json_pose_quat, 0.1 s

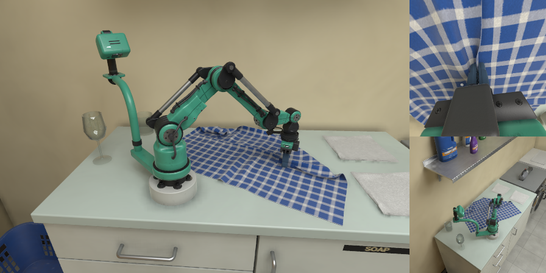R 368 -151 16, -1 0 -100, -92 -39 1, 2. Camera -315 -536 484, 57 69 -44, 77 -64 -2
{"arm": {"position": [0.368, -0.151, 0.016], "rotation": [0.004, 0.834, -0.551, -0.003], "gripper": 0.002}}

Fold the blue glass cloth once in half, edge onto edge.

{"arm": {"position": [0.371, -0.151, 0.023], "gripper": 0.006}}
